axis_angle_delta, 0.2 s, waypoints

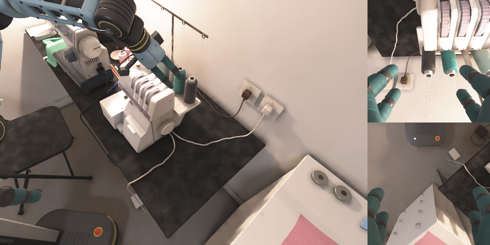R 347 27 487, 0 0 -100, 0 100 0, 112, tips 19 -66 131, 19 66 131, -19 66 131, -19 -66 131. L 470 497 355, 38 34 -86, -67 74 0, 79, tips 19 48 131, 19 -48 131, -19 -48 132, -19 48 131. Camera 538 48 734, 1 58 -82, 99 8 7

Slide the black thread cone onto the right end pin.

done
